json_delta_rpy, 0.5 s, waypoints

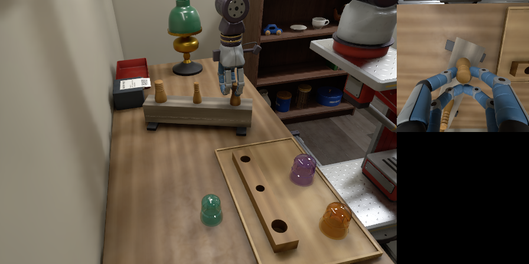R 646 7 134, 0 0 -100, 0 100 0, 18, tips 18 -15 146, 18 19 146, -18 6 142, -18 -5 143. Base. Camera 896 782 566, -15 -79 -59, -98 21 -5

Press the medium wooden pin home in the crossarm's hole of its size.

{"arm": {"position": {"x": 0.5, "y": -0.3, "z": 21.6}, "rotation": {"roll": 0.0, "pitch": 0.0, "yaw": 1.5}, "grip": 0.17, "thumb": {"thumb_x": 0.0, "thumb_y": -4.2, "thumb_z": 0.1}, "index": {"index_x": 0.0, "index_y": 3.5, "index_z": -0.5}, "middle": {"middle_x": 0.0, "middle_y": 4.5, "middle_z": -0.1}, "ring": {"ring_x": 0.0, "ring_y": -4.1, "ring_z": -0.1}}, "base": {"forward": 0.0, "left": 0.2, "turn_left": 0.0}}
